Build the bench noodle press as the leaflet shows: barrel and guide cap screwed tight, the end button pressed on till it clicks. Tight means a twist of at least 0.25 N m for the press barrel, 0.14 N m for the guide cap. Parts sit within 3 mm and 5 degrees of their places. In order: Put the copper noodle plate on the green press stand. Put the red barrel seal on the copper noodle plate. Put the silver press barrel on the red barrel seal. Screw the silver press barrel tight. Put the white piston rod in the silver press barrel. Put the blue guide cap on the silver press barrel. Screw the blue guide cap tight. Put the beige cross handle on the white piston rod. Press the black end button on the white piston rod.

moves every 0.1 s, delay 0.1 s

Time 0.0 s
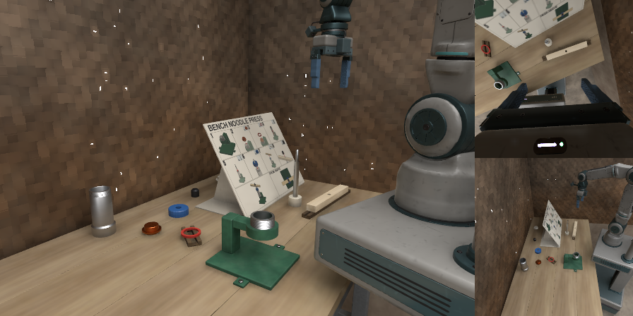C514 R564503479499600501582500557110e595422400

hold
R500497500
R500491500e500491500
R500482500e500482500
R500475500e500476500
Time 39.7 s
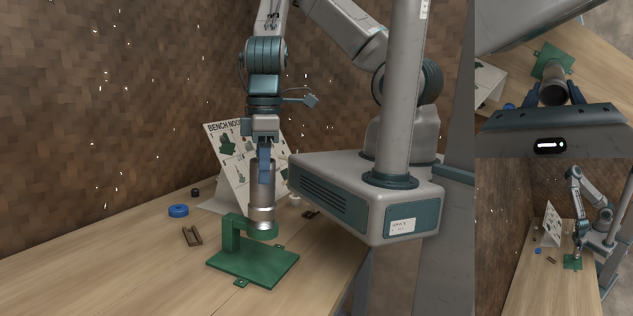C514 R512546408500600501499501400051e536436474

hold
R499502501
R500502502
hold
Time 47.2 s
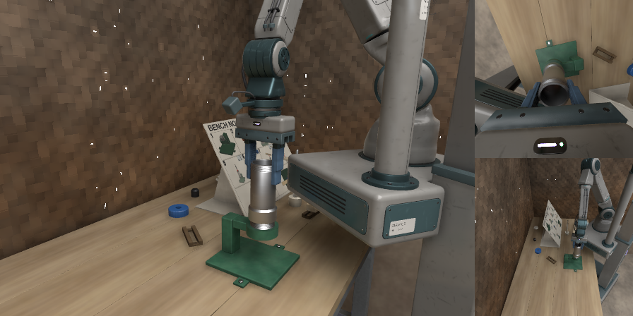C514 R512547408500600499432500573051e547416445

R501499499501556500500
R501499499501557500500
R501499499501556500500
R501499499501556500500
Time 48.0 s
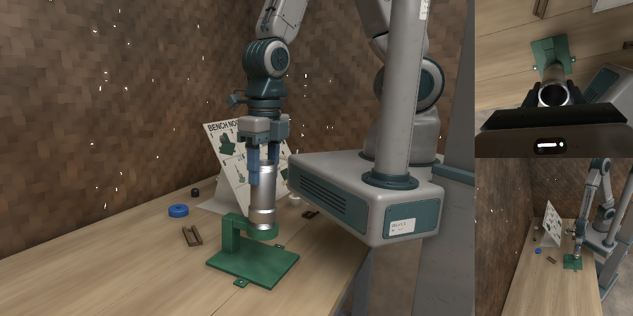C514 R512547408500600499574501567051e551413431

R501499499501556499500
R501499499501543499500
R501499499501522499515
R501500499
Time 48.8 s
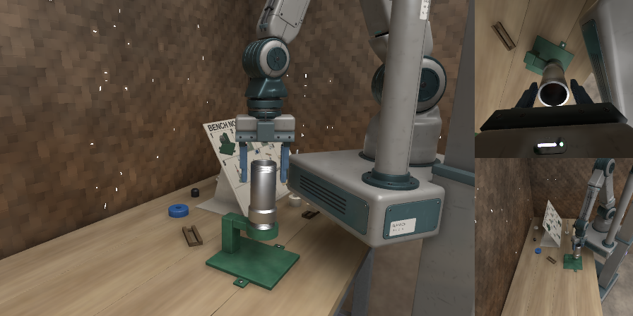C514 R512547408500600500600500495066e553412425

R500500500500465500500
R500500501500449499500e495501514
R500500501500444499500
R500500500500443500500
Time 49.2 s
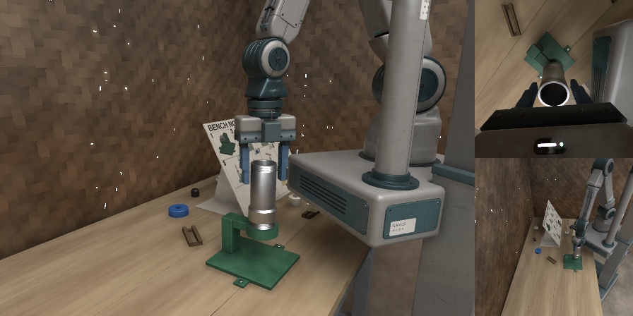C514 R512547408500600500594500535066e552412428

R501500500500443500500
R500500500500443500500
R500500500500443499500
R500500500500444499500e494505520
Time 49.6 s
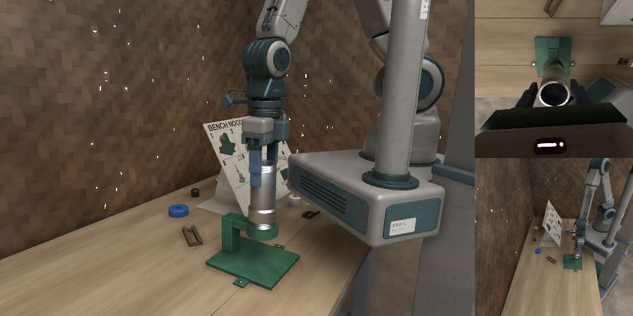C514 R513547408500600501540499592066e550413434

R500500500499444499500
R500500501499444500500
R500500500500443500500
R500500499500443500500
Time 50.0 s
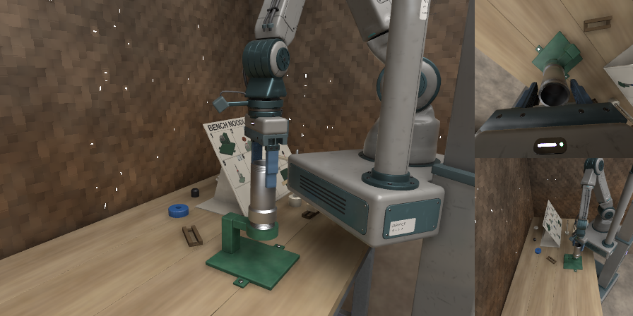C514 R512547408500600500463500593066e548415442

R500500499500443499500
R500500501500444499500
R500500500500444500500
R500500500500444500500
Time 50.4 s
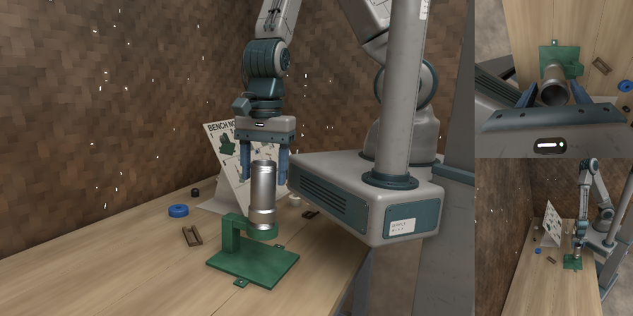C514 R513547408500600500408500539066e545418450

R500500500500443500500e490515528
R500500500500443500500
R500500501499444500500
R500500500500444499500
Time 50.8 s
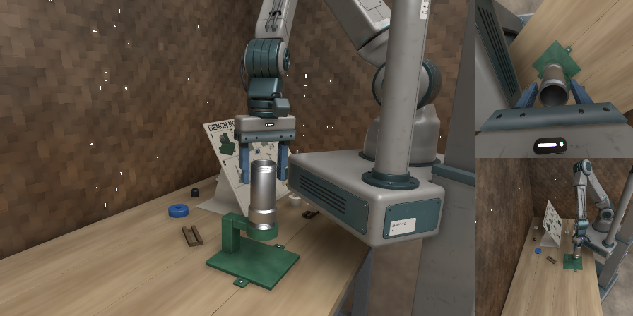C514 R512547408500600500408500461066e542424461

R500500500500443499500
R500500500500443500500
R500500500500444500500e490523524
R500500500500444500500
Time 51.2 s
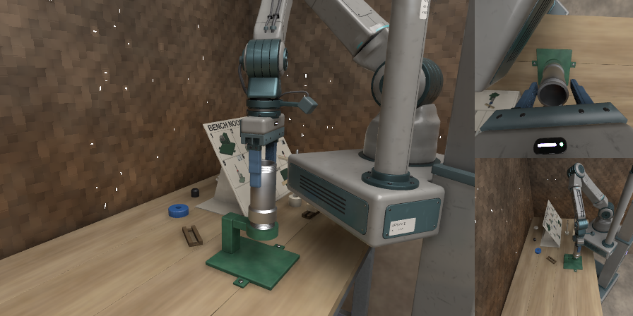C514 R512547408500600499463500407066e538432471

R500500500500444500500
R500500500500457500500
R501500500500478500500
hold
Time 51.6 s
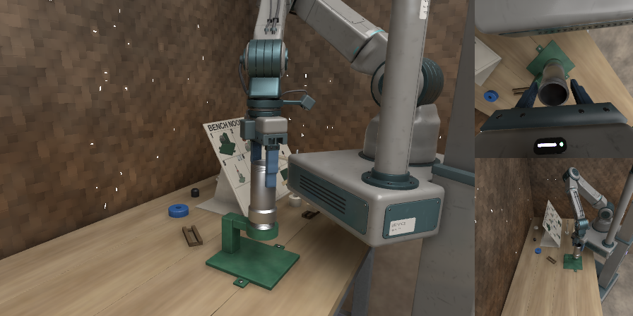C514 R513547408500600500534500406066e535440478

hold
hold
hold
R500500501500500500460
R501500501500500500460
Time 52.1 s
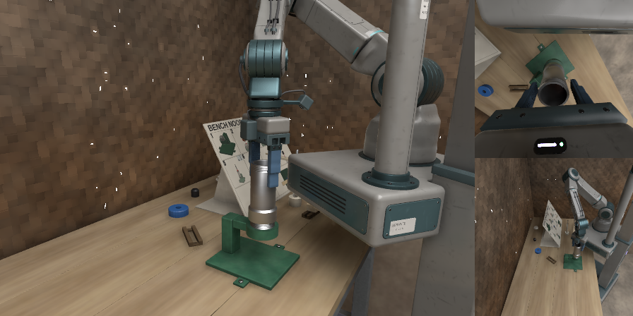C514 R513547408500600500539500408066e535441479

R501500500500500500460
R501500500500500500490
R501500500500500500490
R501500500500500500490
R501500500500504500500
R501500500500522500500
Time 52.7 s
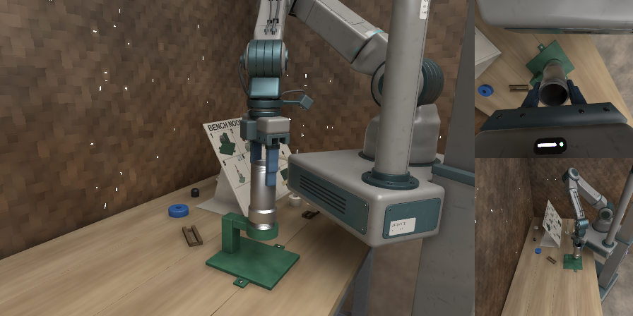C514 R513547408500600500539500408051e535441479

R501500500500542500500
R501500500500554500500e507481483
R501500500500557500500
R501500500500557500500
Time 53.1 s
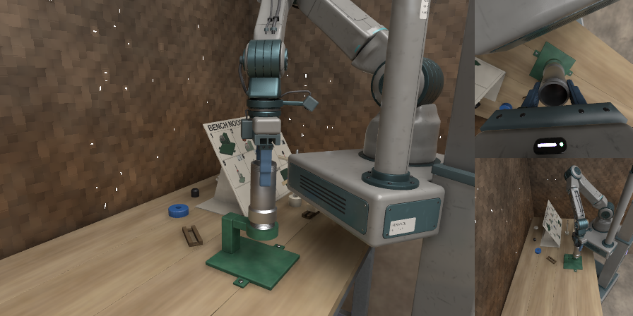C514 R512547408500600499493499400051e537435474

R501500500500556500500
R501500500500556500500
R501500500501557501500
R501500500501557501500
